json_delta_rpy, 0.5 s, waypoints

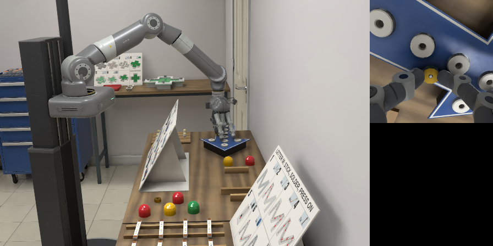R 620 329 70, 1 -2 -100, 53 -85 2, 17, tips 0 -22 175, 30 103 173, 0 18 177, -30 95 176. Base. Camera 873 -1678 700, -20 94 -28, 98 20 -3

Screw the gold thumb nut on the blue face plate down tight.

{"arm": {"position": {"x": -0.1, "y": 0.2, "z": 3.3}, "rotation": {"roll": -0.4, "pitch": -0.2, "yaw": -42.2}, "grip": 0.00, "thumb": {"thumb_x": 0.0, "thumb_y": 6.8, "thumb_z": -1.8}, "index": {"index_x": 0.0, "index_y": 8.5, "index_z": -6.0}, "middle": {"middle_x": 0.0, "middle_y": -10.4, "middle_z": -3.4}, "ring": {"ring_x": 0.0, "ring_y": 7.0, "ring_z": -3.5}}, "base": {"forward": -0.1, "left": 0.0, "turn_left": 0.0}}
